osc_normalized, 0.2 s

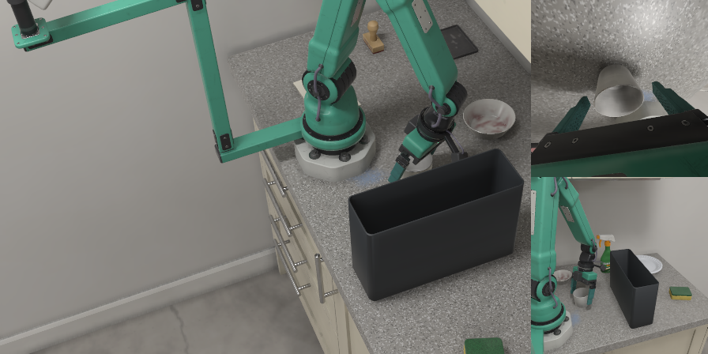R 140 118 47, -25 -21 -94, 46 -89 8, 110. Camera 1284 -429 1385, -67 14 -73, 32 94 -11

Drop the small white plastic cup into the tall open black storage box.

[0.000, 0.000, 0.000, 0.000, 0.000, 0.000, -0.27]
